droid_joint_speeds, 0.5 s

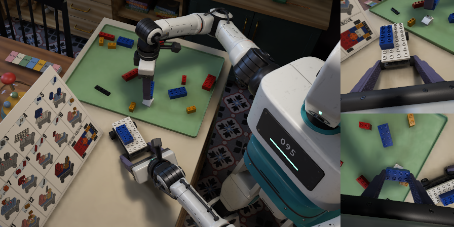R joints -49 61 65 125 -99 111 -135, 236 -501 88, 0 -1 -100, 60 80 -1, 63. L joints 75 -12 -102 72 85 -27 -8, 372 -330 20, -1 -77 -64, -100 1 0, 89. Torso joints 355. Base. Camera 658 230 1110, -34 -48 -81, -85 52 5

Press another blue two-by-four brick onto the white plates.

[0.11, 0.67, -0.40, -0.01, 0.26, -0.36, -0.05, 0.59, 0.00, 0.00, 0.00, 0.00, 0.00, 0.00, 0.00, 0.38, 0.000, 0.000, 0.000, 0.000]
